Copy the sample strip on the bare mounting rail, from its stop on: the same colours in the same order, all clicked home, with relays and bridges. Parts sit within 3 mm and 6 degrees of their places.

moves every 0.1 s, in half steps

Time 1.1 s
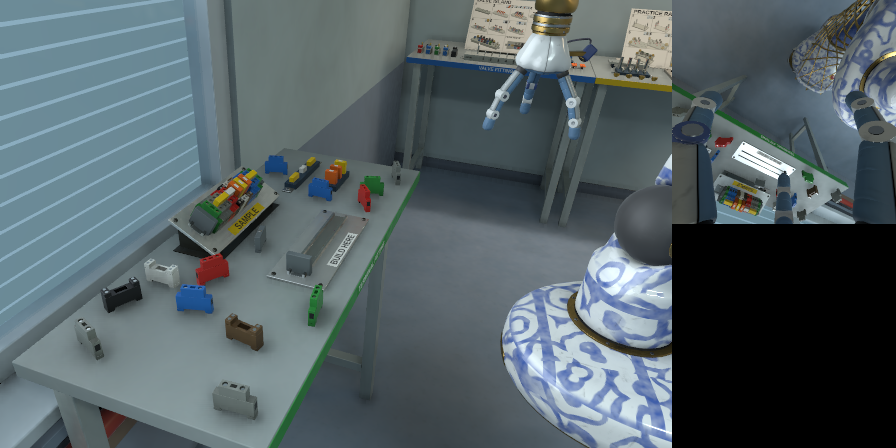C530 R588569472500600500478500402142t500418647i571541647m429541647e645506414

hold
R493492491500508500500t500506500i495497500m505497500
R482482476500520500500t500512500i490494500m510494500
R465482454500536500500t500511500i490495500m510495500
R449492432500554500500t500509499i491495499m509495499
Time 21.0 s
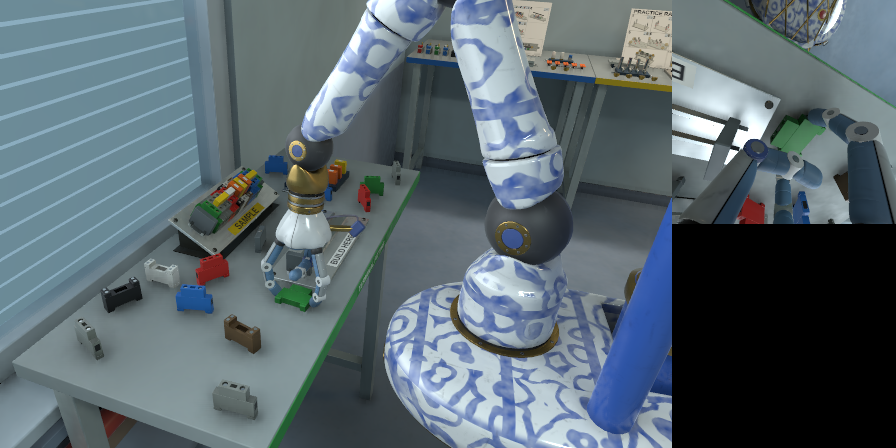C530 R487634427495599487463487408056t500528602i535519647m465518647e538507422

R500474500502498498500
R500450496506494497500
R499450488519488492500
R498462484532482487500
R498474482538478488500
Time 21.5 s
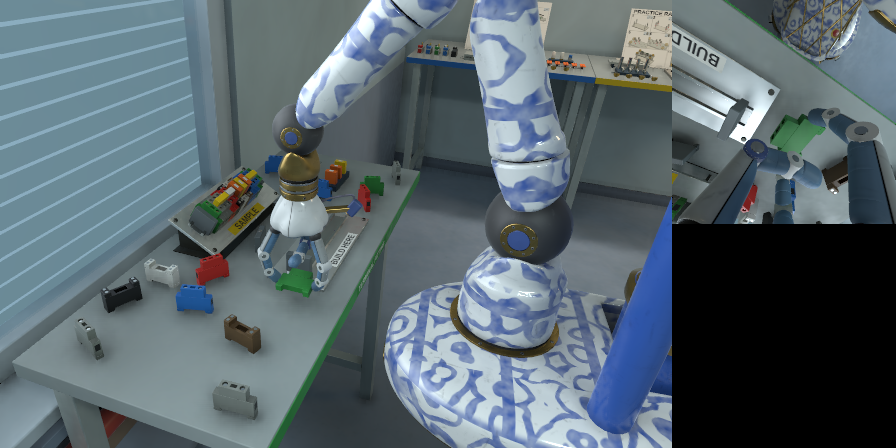C530 R488623425502600505473506404056t500528603i535519647m465518647e543504413

R500482482538478488500
R500488482538478488500
R500492484539478490500
R502494482541478492500
R502496482541478494500
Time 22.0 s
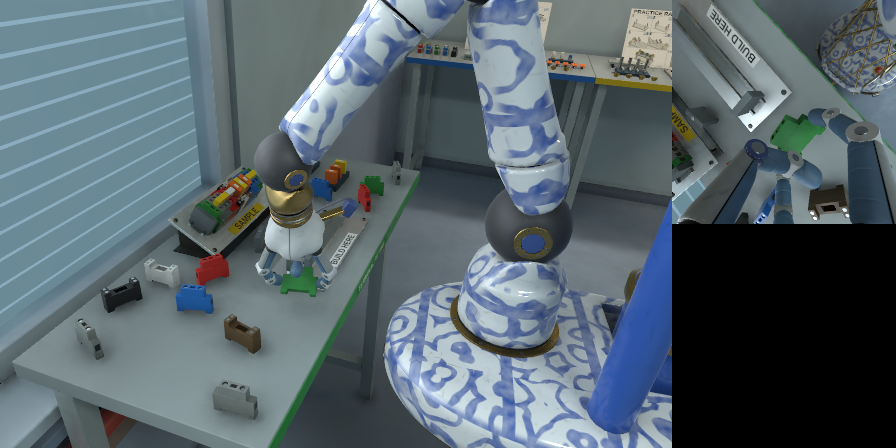C530 R488620422505590543495543410056t500528603i535519647m465518647e540504404

R502498482541478496500
R502498484540476498500
R502500484540476500500
R504502484540478500500
R504502484540480502500
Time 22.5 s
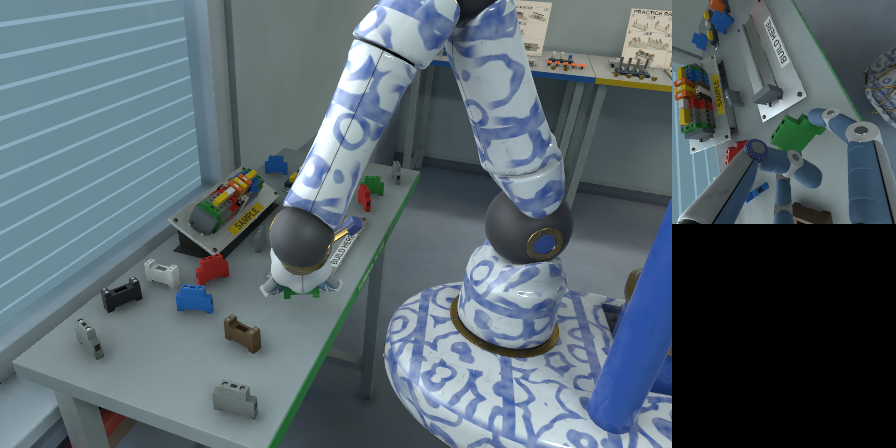C530 R488620418492568573511574433056t500528603i535519647m465518647e531507395

R503502486542478505500
R503504486542478507500
R503506486539478508500
R502510486539478510500
R501514488537478510500
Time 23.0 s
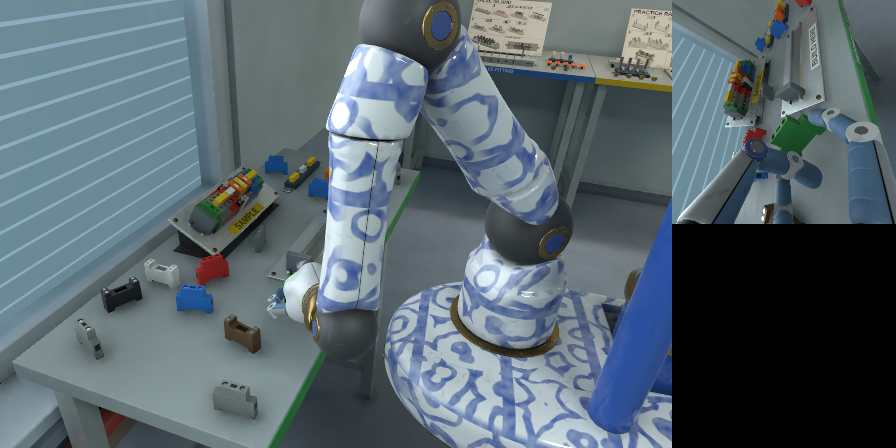C530 R488621414470535589514594468056t500528603i535519647m465519647e517519380

R503526490529482509500
R503532494519488506500
R502522498510494503500e470542479
Re488516497
hold
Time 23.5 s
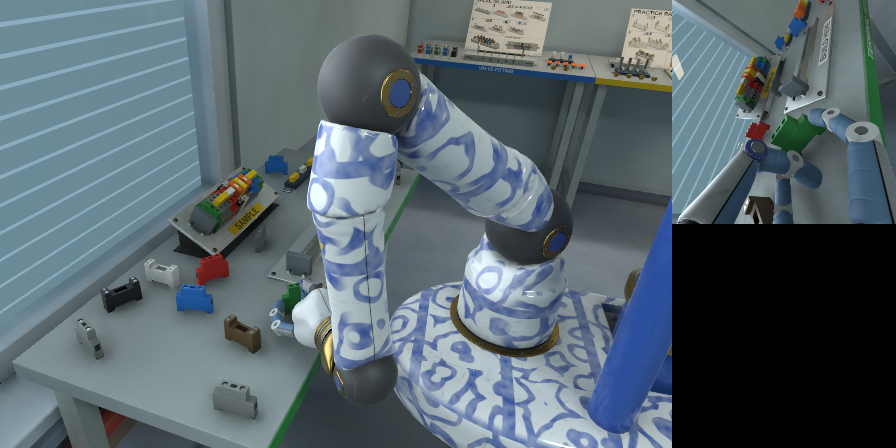C530 R488626413462522590512597481056t500528603i535519647m465519647e508532370

R500500500
hold
R500504500504502502500
R500510500506502505500
R500510498504500502500
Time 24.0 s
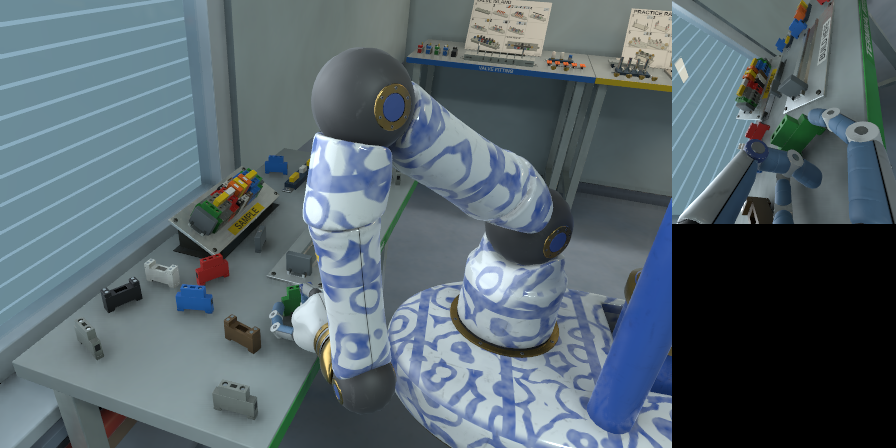C530 R488627413462519591510598483056t500528603i535519647m465519647e507534368

R500508500502500500500
hold
hold
hold
hold
R500504500
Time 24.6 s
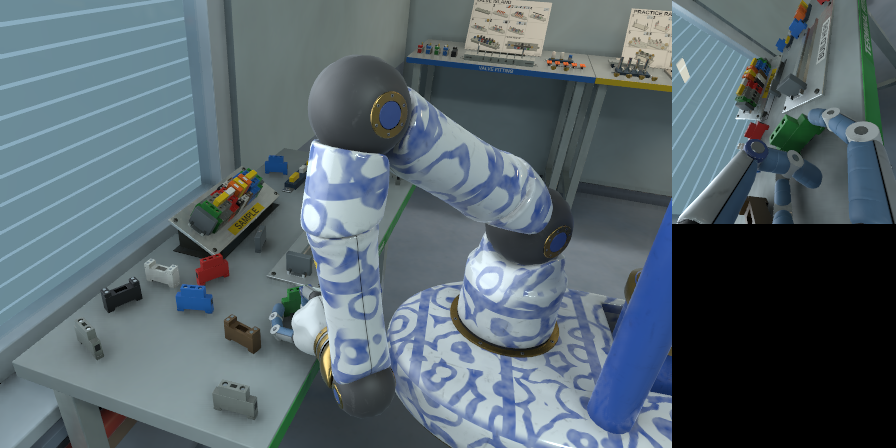C530 R488628413462519591510598484055t500528603i535519647m465517647e506536367

hold
R500504502
hold
hold
hold
R500502500
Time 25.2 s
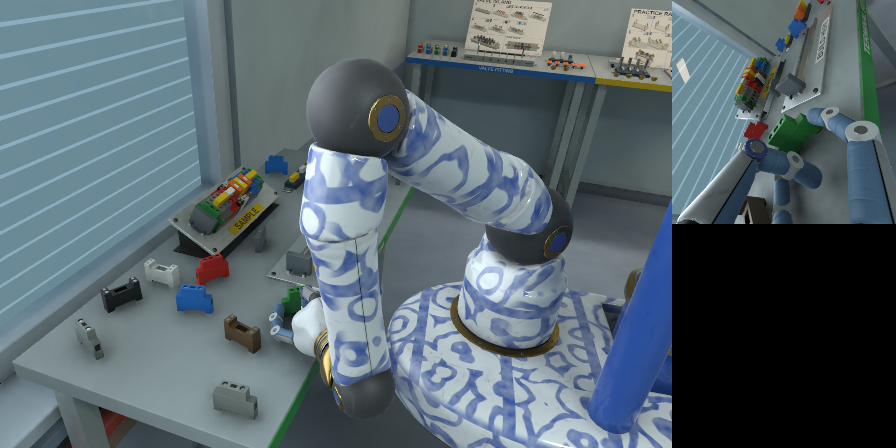C530 R488628413462519591510598484054t500528603i535517647m465516647e506537367

R500506500
hold
hold
hold
Ri507504501m493504501
Ri508505501m492505501
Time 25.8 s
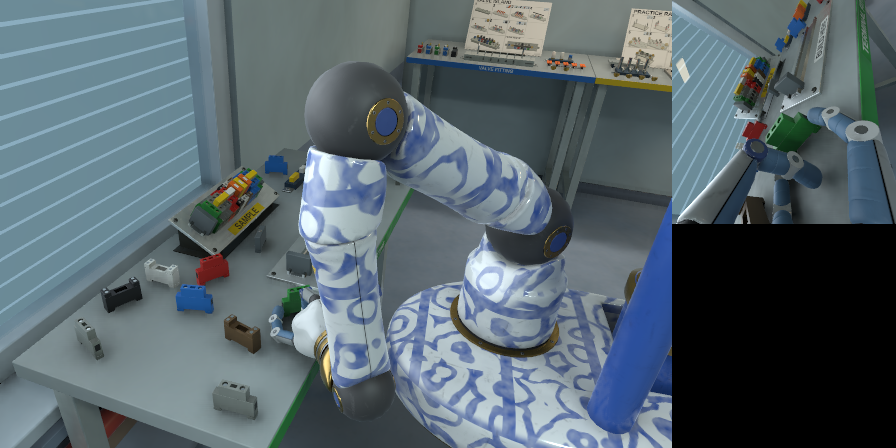C530 R488629413462519591510598484058t500528603i538519648m462518648e505537367

Ri509505501m491505501
Ri505504499m495504499
Ri502502499m497505499
Rt500500499i499501499m499506498
R500500500t500501500i499500500m500507498
Rm499508498
Rm498509500
hold
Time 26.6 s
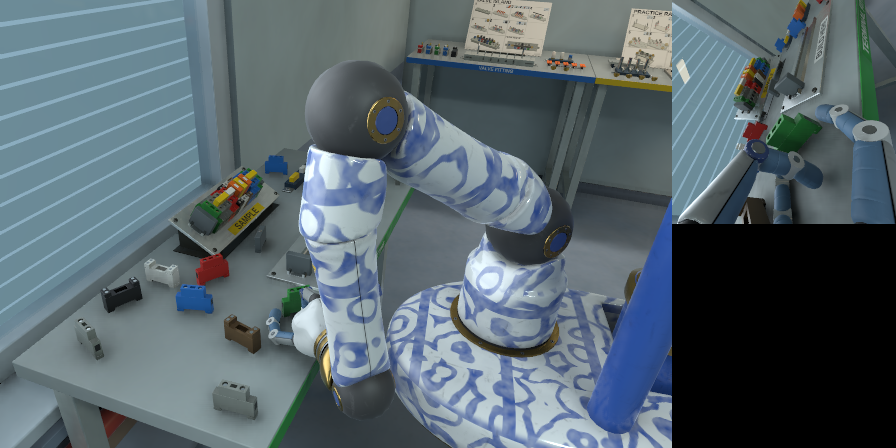C530 R488629413462519591509598483067t500529603i543523647m458521646e505537367

Rt500499500m500507501
Rm501506501
R500500498m502506502
R503492492m502506501
R505480487m501505501
R508464479m498501500
R511456475m498498500
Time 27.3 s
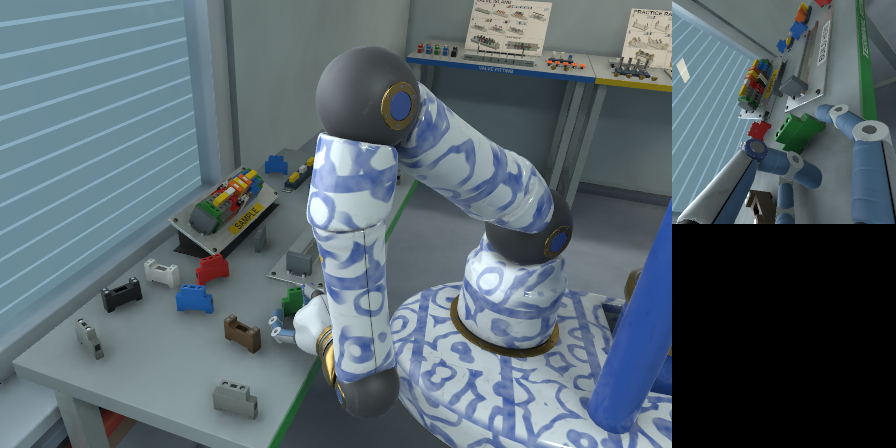C530 R489624410462519591510598483068t500528603i543523647m459526648e509533367

R508472485i499501499m498498499
R500490496
Rt500500499
R500500500i500501500
R502500500498500500500t500490517i485492500m515491500
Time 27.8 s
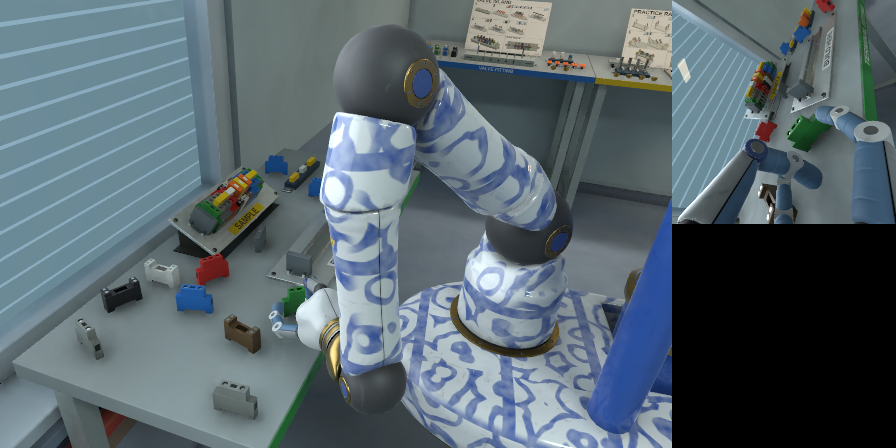C530 R490621408462519591510598484067t500528602i542524646m458524647e512529368

R500492504490500497500t500457540i490495500m511494500
R497482508481502492500t500441539i498499500m503498500
R497482512469502489500t500443524i508505500m492505499
R497486514461502486500t500465508i509505500
R498488514460502484500t500480502
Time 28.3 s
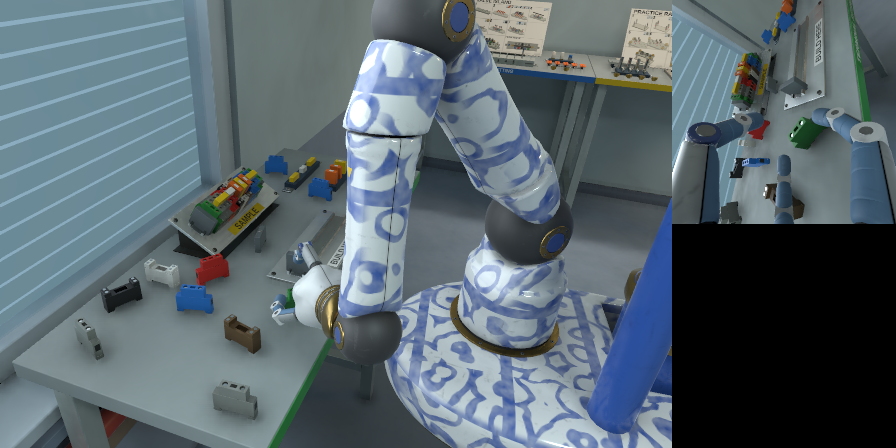C530 R490618410466541584518591463070t500461647i539523647m461523647e522515380

R497490514458500483500
R494492515457500485500
R494494515457502485500
R494494515457502485500
R494494515457500485500
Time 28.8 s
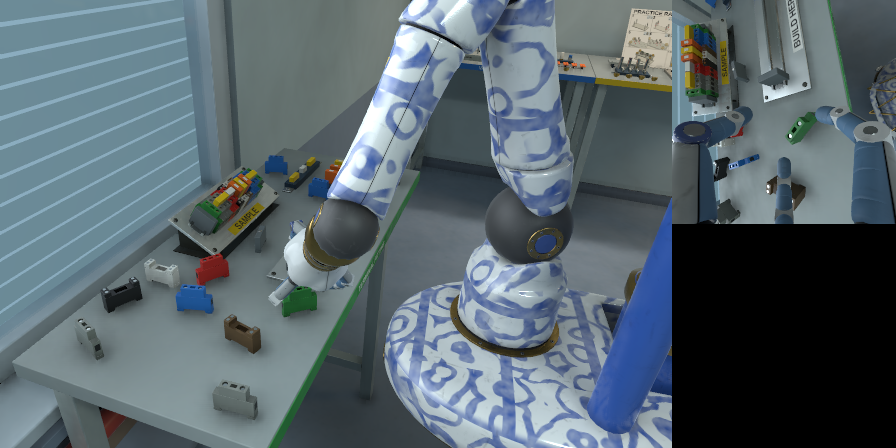C530 R489617414476575562530566432080t500452647i542524647m459524646e544502396

R494494515457500485500
R492494517459500486500
R492496517459500486500
R494496519460500484500
R494498519460500484500
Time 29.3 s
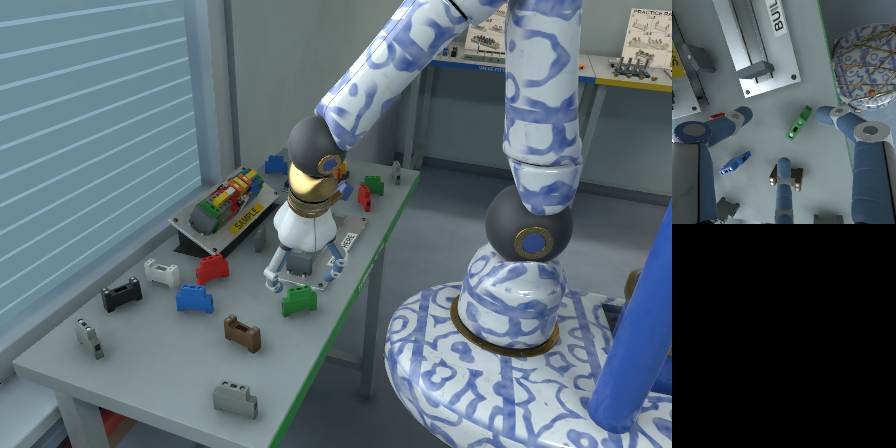C530 R487616418489595528538530412080t500452647i542524647m459524646e553500402

R492500517459500486500
R494502515465500488500
R497504512473500491500
R497502506485500494500
hold
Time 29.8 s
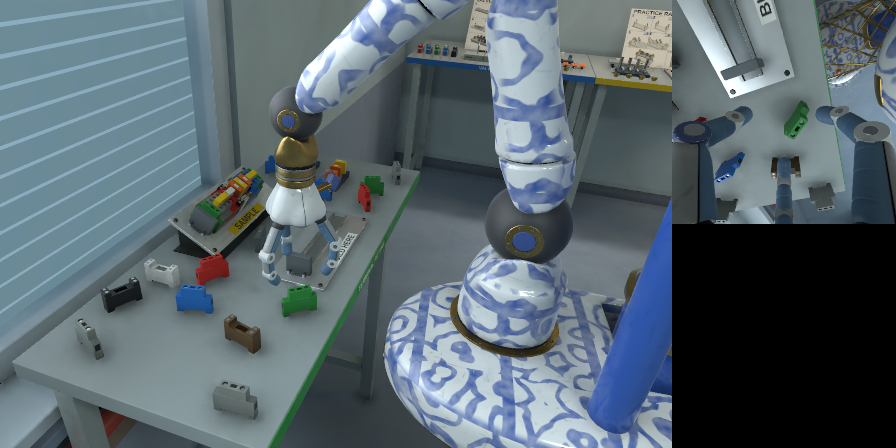C530 R486617421500600500539500408080t500452647i542524647m459524646e547502408

R502500498
hold
R500502500
R500514500
R500528500
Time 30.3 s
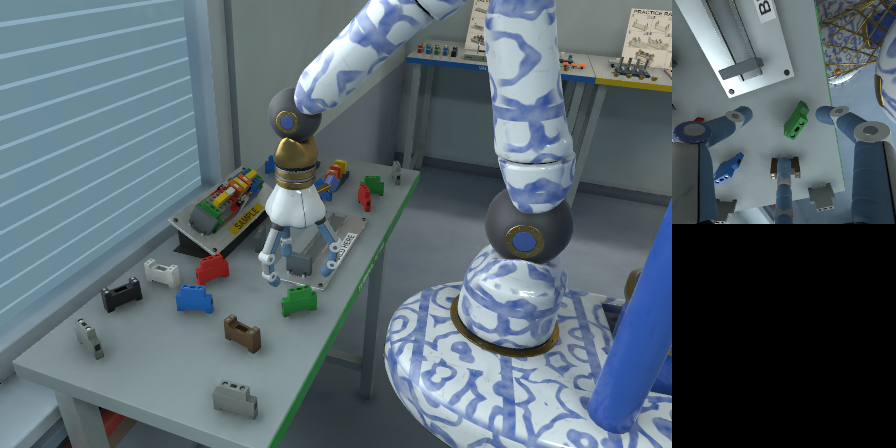C530 R486618421500600500539500408080t500452647i542524647m459524646e546502408

R500536500500498500500
R502540500
R502538500
R500532500
R500518500
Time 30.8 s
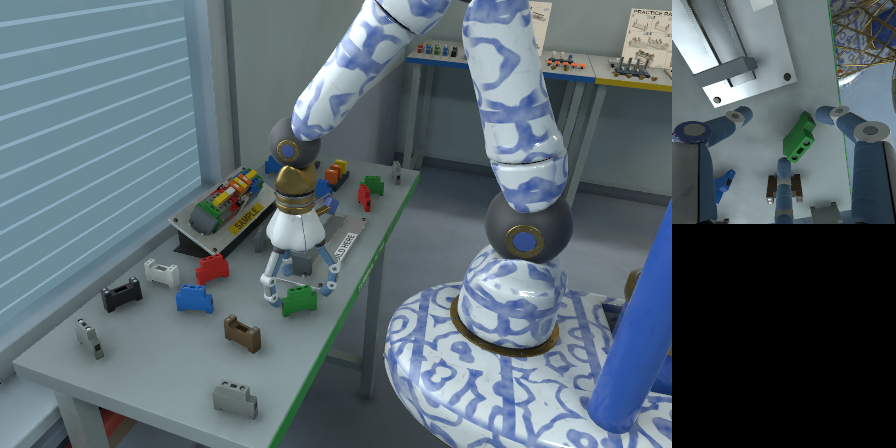C530 R486628421500600500540500408080t500452647i542524647m459524646e539505411

hold
hold
R500500500
Ri493496500m506496500
hold
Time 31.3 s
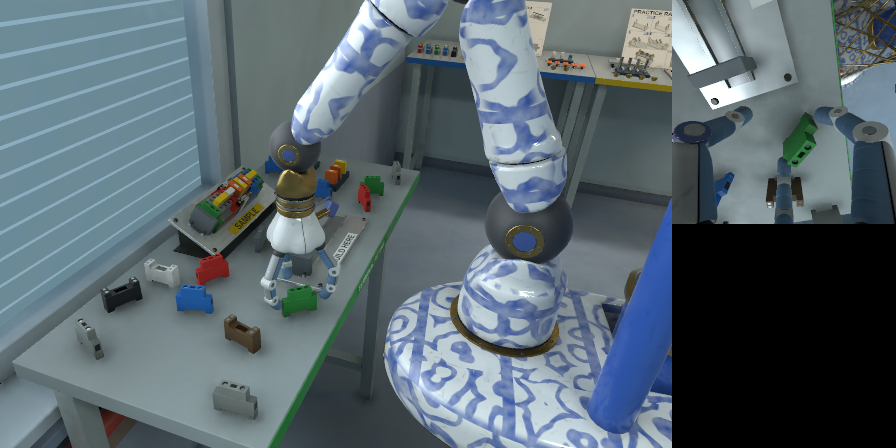C530 R486629421500600500540500408076t500452647i539522647m461522646e538505411

Ri494496500
Ri494497500m505497501
Ri494497500m505497501
Ri494497500m506498501
Rm508498500
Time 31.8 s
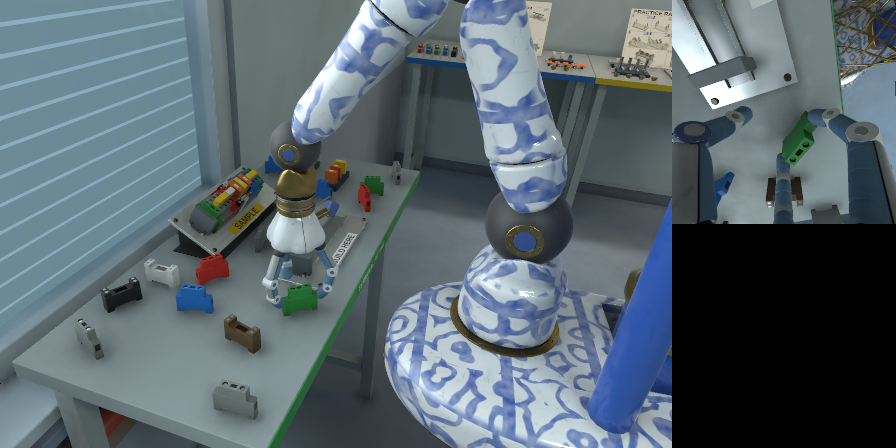C530 R486629421500600500540500408069t500452647i535519647m464519648e538505411

Rm507498499
Ri494499499
hold
Rm506499499
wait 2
R500478500
R500452502500502500500
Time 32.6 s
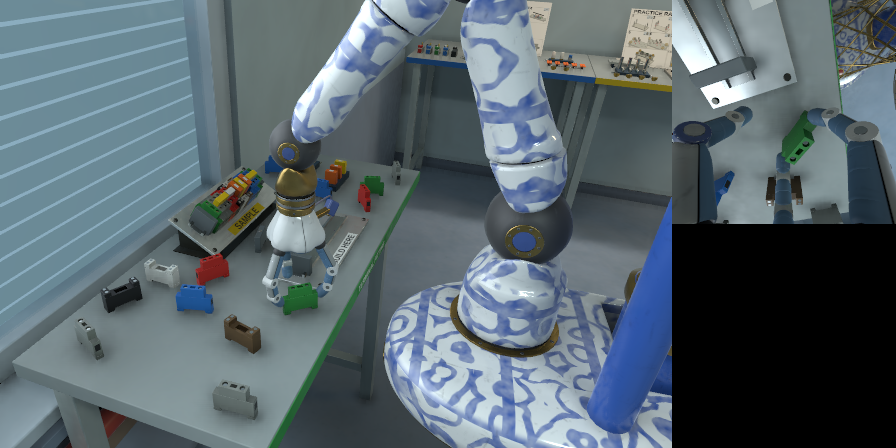C530 R486627421500600500540500408069t500452647i535518647m465519648e540504411

R501430512500508500500
R503422528500518500500
R506440557500538500500
R511468580500554500500
R512488592500560498500
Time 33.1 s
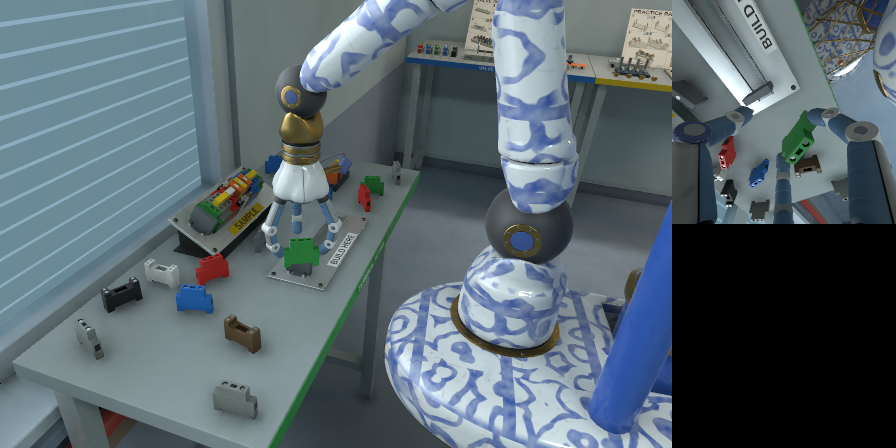C530 R488611432499600500514500401069t500452647i535518647m465519648e550501409

R512502594500562498500
R513524586500558500500
R512542572502548500500
R505550543502528500500
R502550514
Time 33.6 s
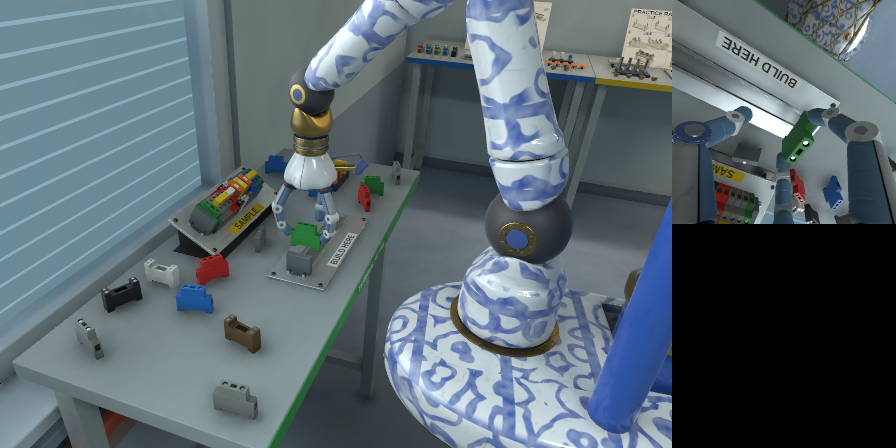C530 R490619453500600499467499405069t500452647i535518647m465519648e542505418

R502532500
R500508498502500500500
hold
hold
R495504491504496496500
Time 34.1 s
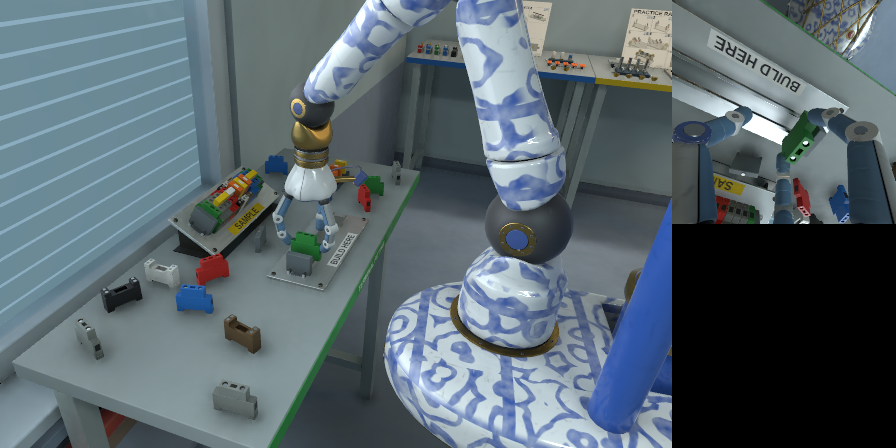C530 R490623453500600500467500406069t500452647i535518647m465519648e540506419

R490508483509494495500
R490510483
R495510489
R498510496
R498510498
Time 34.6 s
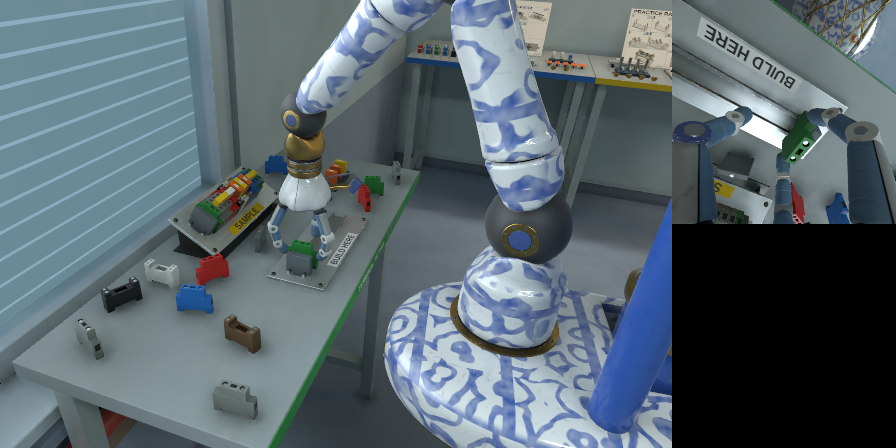C530 R488625450502600504469504405069t500452647i535518647m465519648e537506418

R500508498
R500508500
R500506500
hold
R502498500
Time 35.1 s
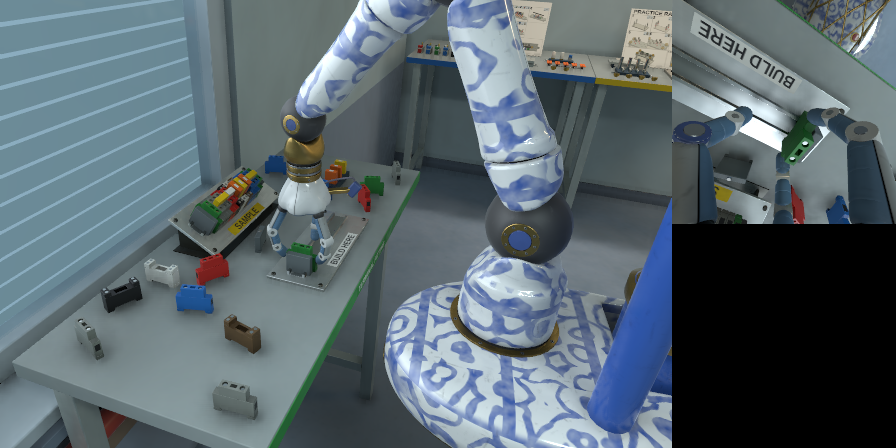C530 R488627449502600504469504405069t500452647i535518647m465518647e536507418

R502492500
R502492500
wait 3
R500498500i497500500m504499500
R500500500i499500500m499500500
Rt500499500i501500500
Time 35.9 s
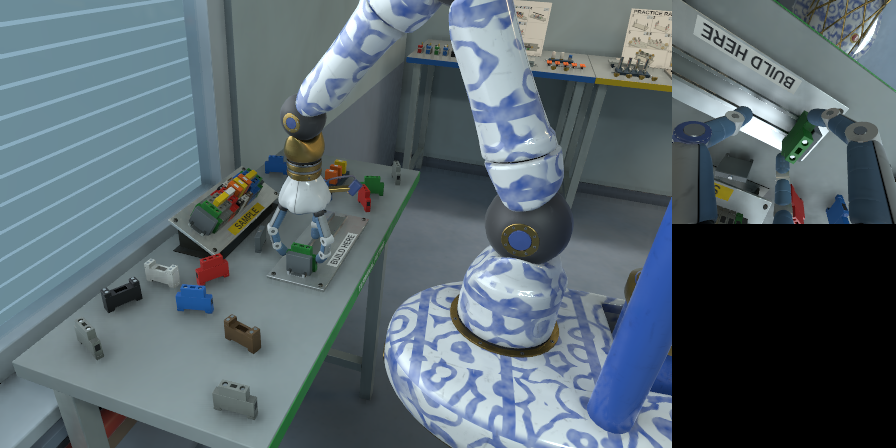C530 R488626449502600504469504405070t500452647i535519648m463519648e537507418

R500494500t500498500i501501500m499501500
R498472496t500497500i502502500m498502500
R496452483t500496500i503502500m498502500
R490454447t500498500i505503499m496503499
R479466411498498500500t500501500i505504499m496504499
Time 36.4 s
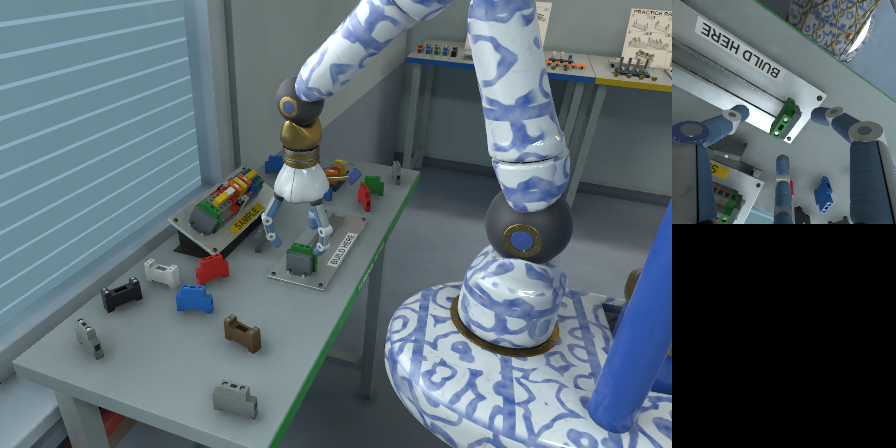C530 R487617441502600504469504405079t500448647i539521647m460522648e542504413

R475480393t500503500m498503499
R476490391498498500500t500504500
R478496389496498502500
R476500389496498502500
R476500389
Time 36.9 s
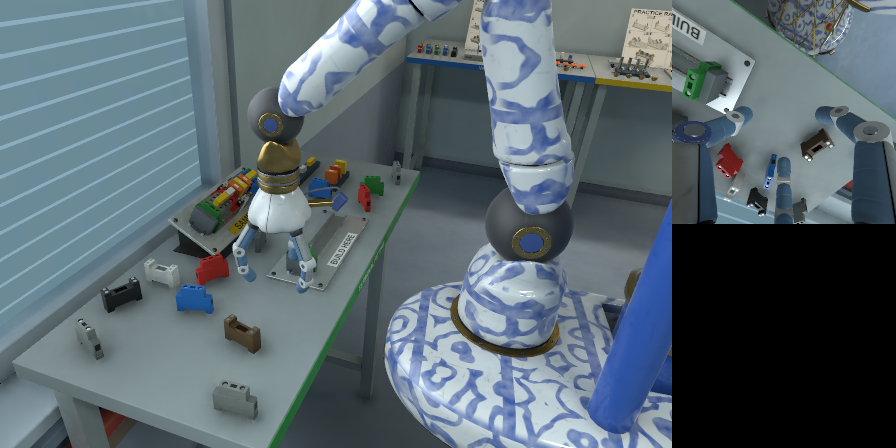C530 R481615411501600503471503404080t500452647i542524647m458524647e544502405

R476500389496498500500
R476502389496496502500
R476502389
R476504389
R475506393496498502500
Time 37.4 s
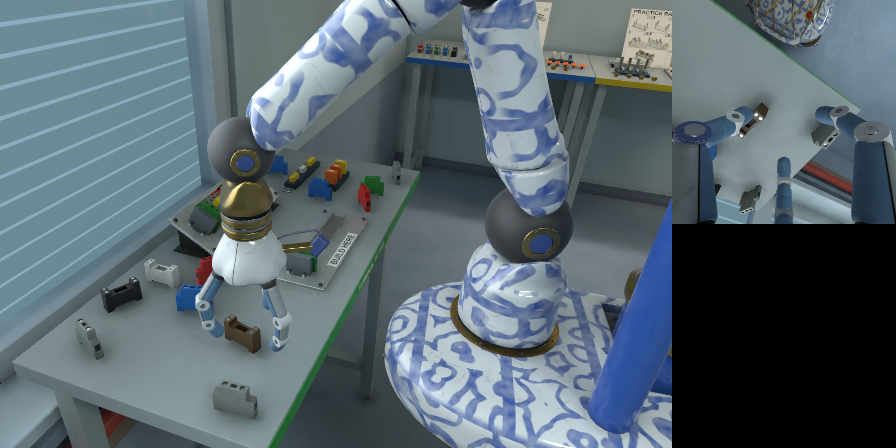C530 R475616379501600502473502404080t500452647i542524647m458524647e538504399

R479512411
R485516434498498502500
R492512465
R499504490
R500500500498500500500
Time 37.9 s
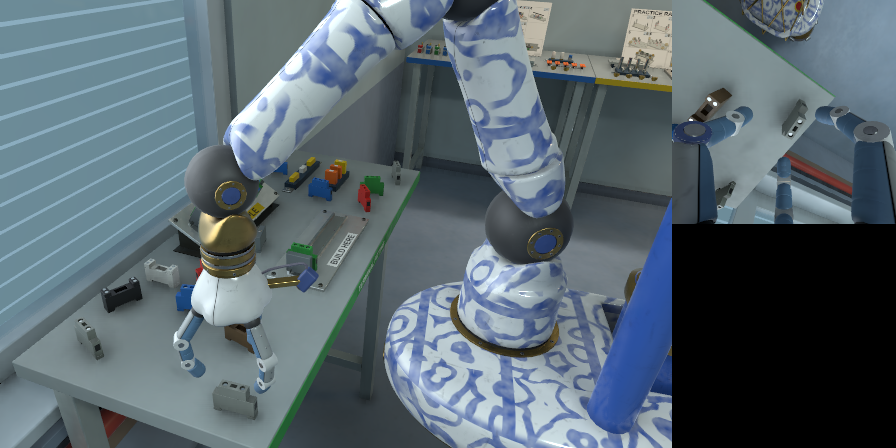C530 R473618367500600501474501403080t500452647i542524647m458524647e532507394

hold
R500502500t500503500i498499500m503499500
R504510500t500509500i493496500m507496500
R506522501t500502500i498499500m502499500
R504526500t500506499i492495499m508495498
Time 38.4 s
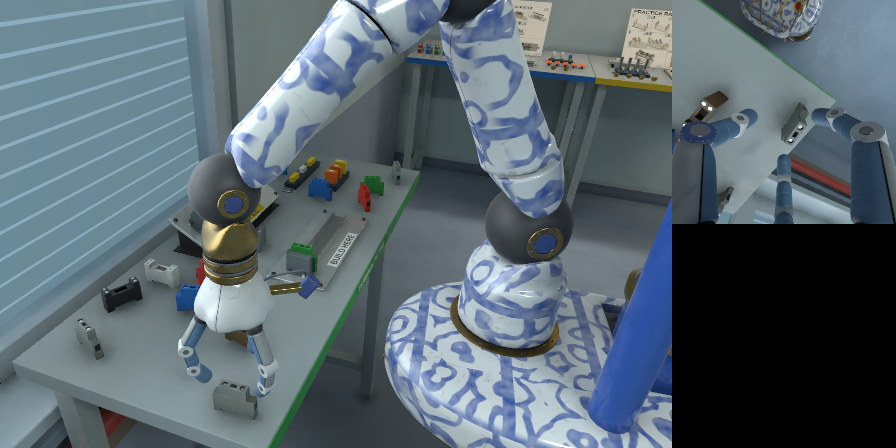C530 R473622367500600500474500403070t500457647i538522647m463522647e530508394

R502524500t500504500i497498500m504498500
R500516500t500505500i496498500m504497500
Rt500503500i496498500m503498500
Rt500508498i489494498m511494497
Rt500502500i498499500m502499500
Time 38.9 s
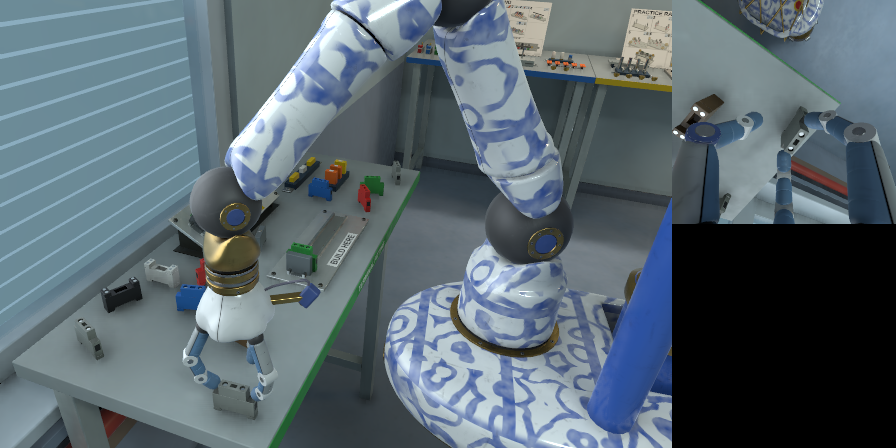C530 R473624367500600500474500403049t500466646i528516646m472516645e528509394

R500498500500498500500t500499500i496498501m504498501
Ri496498501m503498501
R500500500i496498501m503498501
Ri496498501m504498501
Ri496498501
Rm504499501
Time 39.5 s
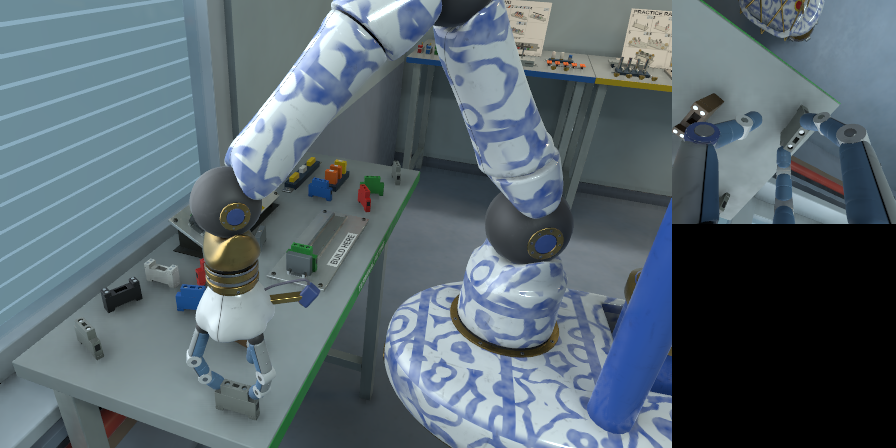C530 R473624367500600500475500403047t500464646i526514648m474514648e528509394

Ri495498500m505499500
hold
hold
Ri495499499
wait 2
R500476500
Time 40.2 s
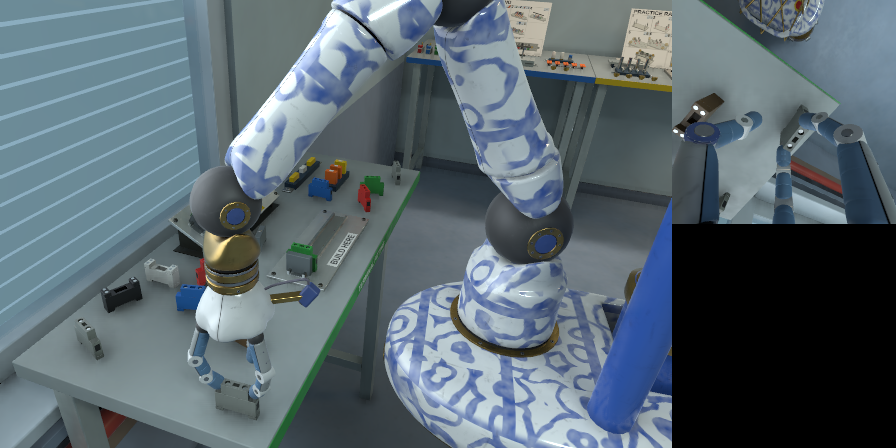C530 R473624367500600500475500403047t500464646i525514649m475514649e529509394

R498446500
R498418500
R500402504
R504400519
R508410539498502500500
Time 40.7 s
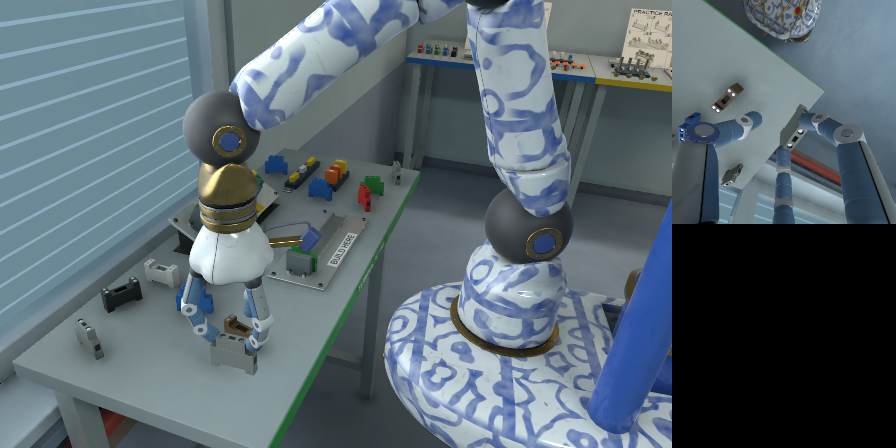C530 R474602369500600500475500403047t500463646i525513649m475514649e541503396

R513444570
R518478594500502498500
R523494605
R523498607502502498500
R522500609502504498500
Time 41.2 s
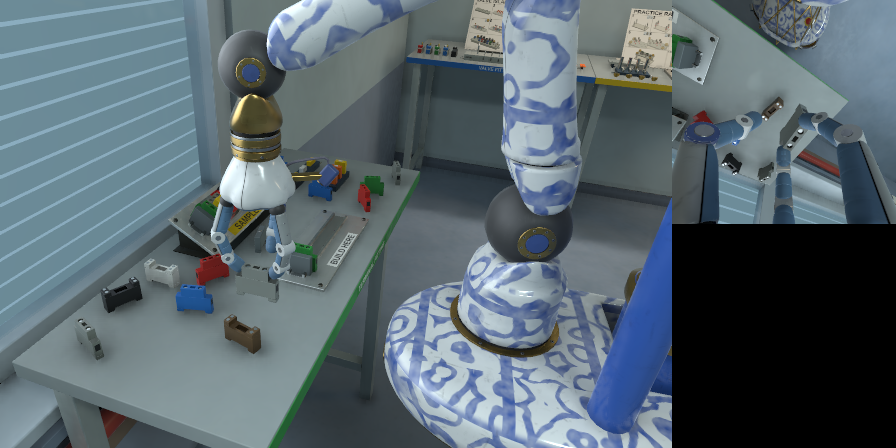C530 R478594394500600499473499404047t500463646i525513649m475514649e552500401

R522502609
R523500607500502500500
R523500607500504500500
R523500607
R523500607502502498500
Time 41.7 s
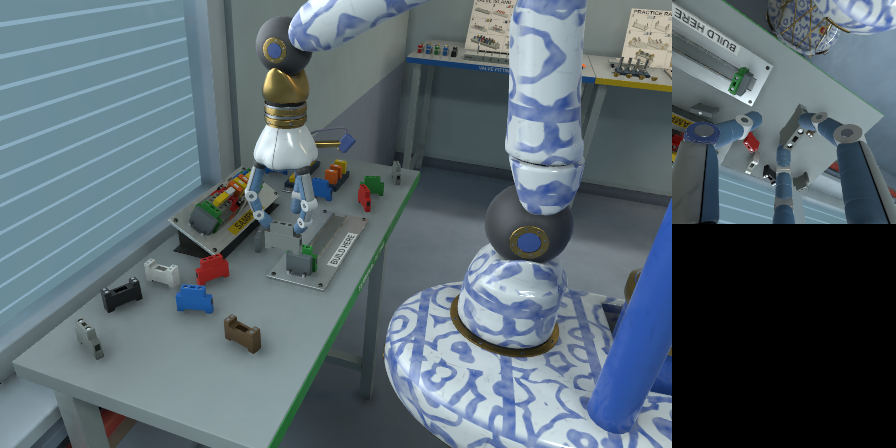C530 R484595424500600498470499405047t500463646i525513649m475514649e555500405

R523500607502502498500
R523504605502504498500
R519520599
R519540585
R512570554
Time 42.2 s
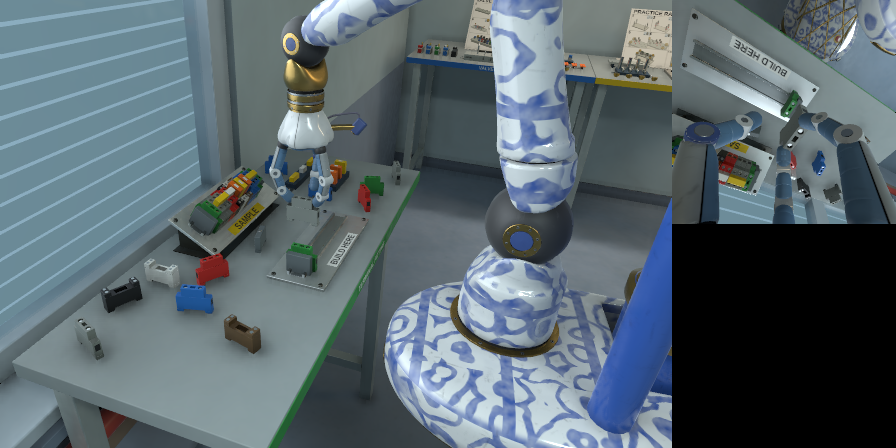C530 R489599451501600498468499405047t500463646i525513649m475514649e549502412

R506592521
R500588504504502500500
R500568500
R500536498
hold
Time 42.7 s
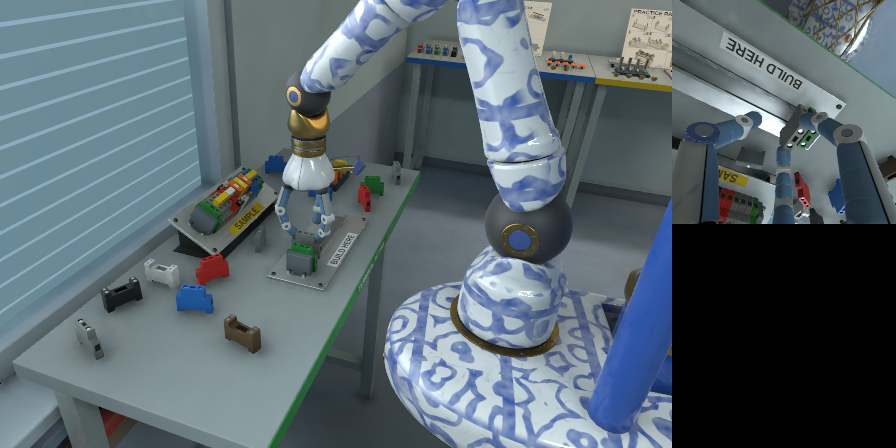C530 R490619454502600499467500405047t500463646i525513649m475514649e540505417

R500500498
hold
hold
R499502494500498502500
R497504488502496502500
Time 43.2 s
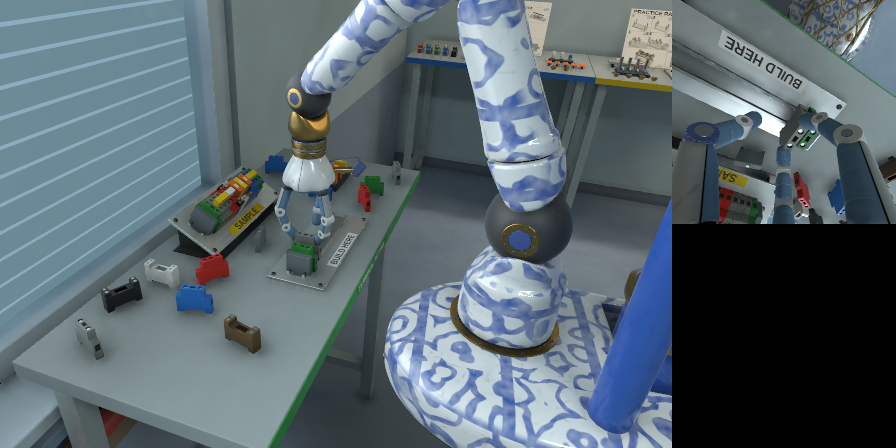C530 R489619453501600500468500405047t500463646i525513649m475514649e540505417

R497506488
R499510492
R498510496
R498510498e490504495
R500510498
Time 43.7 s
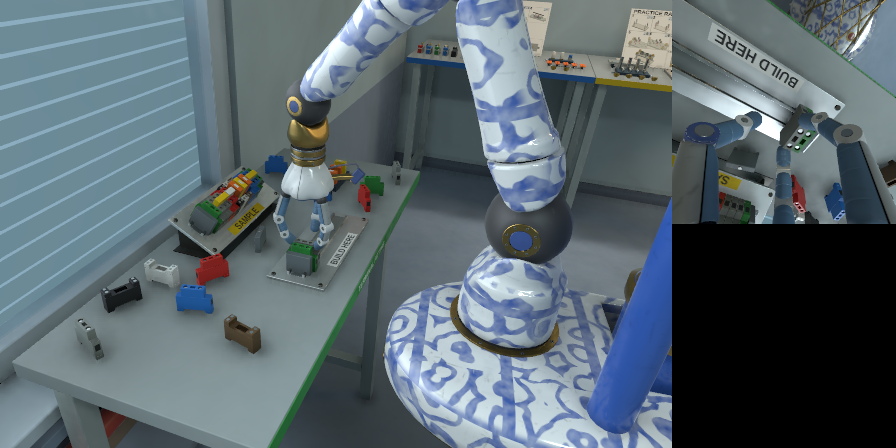C530 R489622451500600500469501405047t500463646i525513649m475514649e539506416

R500508500
R500506500
R500506500
R500498500
R502490500
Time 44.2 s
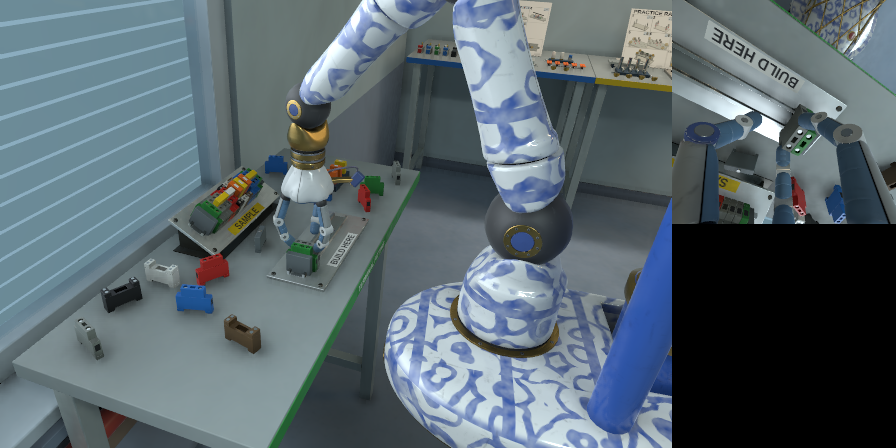C530 R489622451500600500469500405046t500463646i525513649m475513649e538506416

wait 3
Ri498500499m503500499
R500500502i499500500m500499500
Rt500499500i501501500m499500500
R498496500t500498500i501501500m498501500
R492476495500502500500t500497500i502501500m498502500
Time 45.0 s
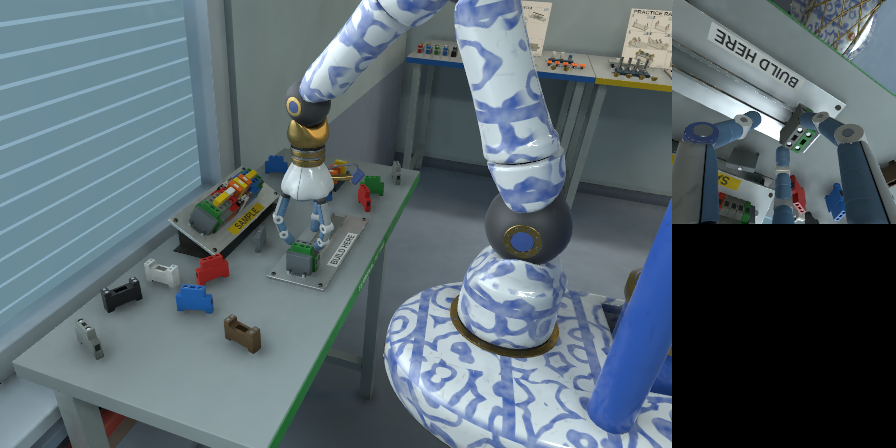C530 R489621451500600500469501405050t500462646i527514649m472514649e539506416

R481460486500504500500t500496500i502501500m497502500
R456468463500506500500t500496500i506504498m495504498
R426484444500510500500t500498500i506505498m495504498
R413496434500514500500t500501500i504503498m497503498
R413500432498514502500t500503500m499501499
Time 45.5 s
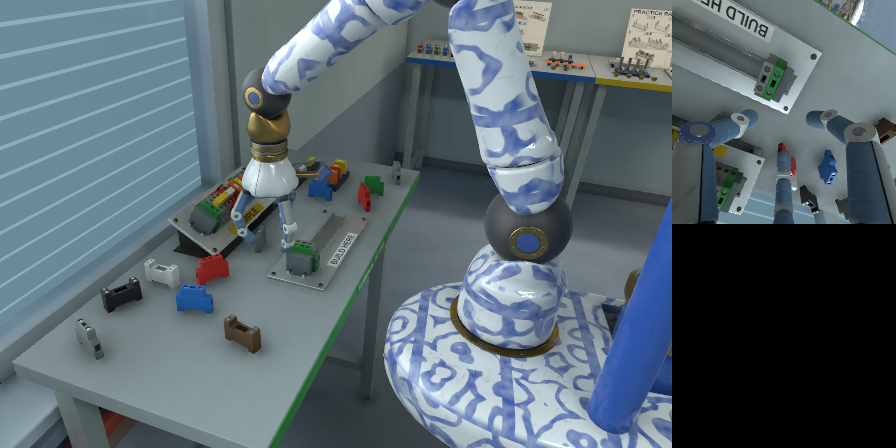C530 R472615438501600501460501408061t500459646i532518647m467518647e535506412

R413500432498512502500t500504500
R413500432500512502500
R413500432500514502500t500502500
R413500434500514502500i499500500
R413500434500512502500m501500500
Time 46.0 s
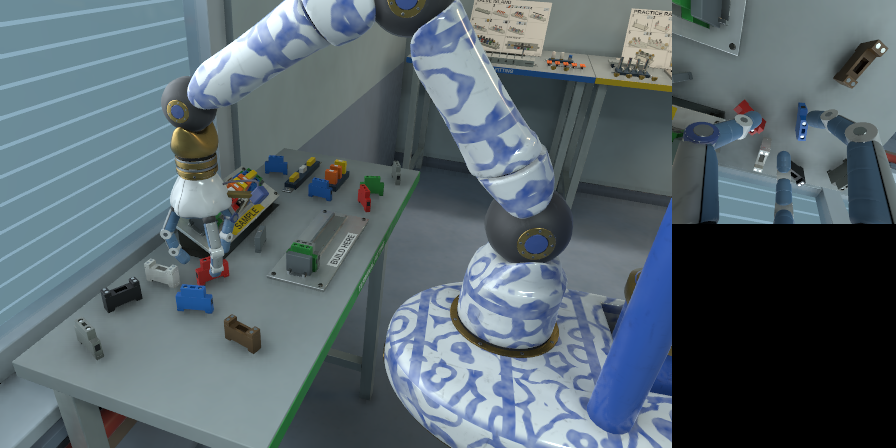C530 R448615419500600501449501414058t500463646i532518647m468518647e520514407

R413500432500512502500
R413502432500514502500
R411502434500514502500
R411502432500512502500
R417502435500512502500
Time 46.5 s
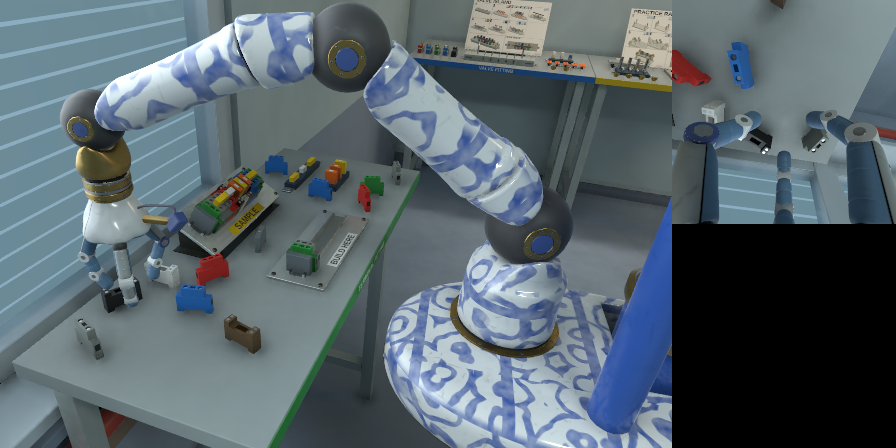C530 R424615399501600501438501421057t500463646i532518647m468518647e503528399

R431512448500510502500
R452520463498506504500
R476516481
R492504495500500502500
hold
